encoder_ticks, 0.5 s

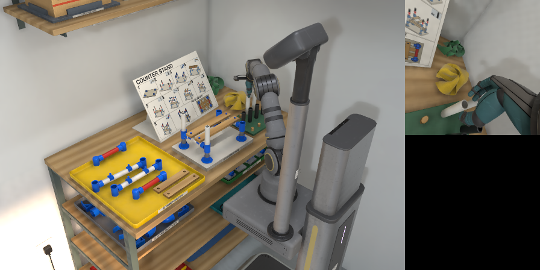R joints 26 34 -21 76 5 36 10, 498 -381 129, 0 0 -100, 61 -80 0, 34, tips 13 16 104, 18 63 106, 3 62 105. Torso joints 460. Base. Camera -541 1062 1097, 56 -60 -57, -73 -68 0
2341,2434,1813,2911,2110,2453,2160,34,13,16,104,18,63,106,3,62,105,460,0,0,2048

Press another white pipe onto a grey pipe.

2344,2454,1820,2936,2117,2408,2162,35,13,15,105,18,63,106,3,63,105,459,0,0,2048
